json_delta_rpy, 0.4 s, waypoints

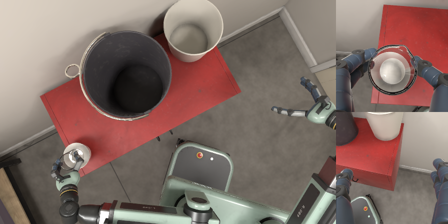R 590 -27 1211, 38 66 -65, 87 -50 0, 126, tips 0 -75 146, 12 74 147, -12 74 147. L 98 723 1071, 49 52 -70, 72 -69 0, 57, tips 0 40 145, 12 -32 146, -12 -37 147. Camera 357 382 2025, 5 0 -100, 29 -96 2

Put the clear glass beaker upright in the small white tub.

{"right": {"position": {"x": 0.2, "y": -0.5, "z": -0.2}, "rotation": {"roll": 0.0, "pitch": 0.1, "yaw": 0.0}}, "left": {"position": {"x": 3.6, "y": 8.2, "z": -43.2}, "rotation": {"roll": -0.1, "pitch": 0.2, "yaw": 0.0}, "grip": 0.34, "thumb": {"thumb_x": 0.0, "thumb_y": -11.1, "thumb_z": -1.1}, "index": {"index_x": 0.0, "index_y": 7.0, "index_z": -1.0}, "middle": {"middle_x": 0.0, "middle_y": 12.4, "middle_z": -1.6}}}
